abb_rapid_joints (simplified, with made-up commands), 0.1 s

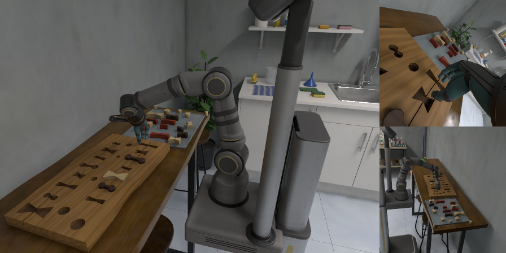R joints 7 6 11 108 -40 72 106, 436 -79 83, 0 1 -100, 5 -100 -1, 33, tips 12 16 105, 20 62 105, 5 62 105. Torso joints 590. Base. Camera 1 746 580, 24 -87 -43, -96 -27 1
MoveAbsJ [6.8,6.4,11.4,107.8,-40.2,72.2,106.5], v10, fine, tool0;
g_MoveTo 32.7;
Set_thumb [12.4,16.5,104.5];
Set_index [20.1,61.9,105.1];
Set_middle [5.4,61.7,105.4];
Set_torso [590.1];
Set_base [0.0,0.0,0.0];

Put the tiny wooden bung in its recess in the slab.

MoveAbsJ [13.7,3.6,5.7,111.3,-41.4,62.0,94.6], v300, fine, tool0;
Set_thumb [12.5,16.6,104.5];
Set_index [20.1,62.0,105.1];
Set_middle [5.3,61.1,105.3];
Set_base [0.1,0.1,0.0];
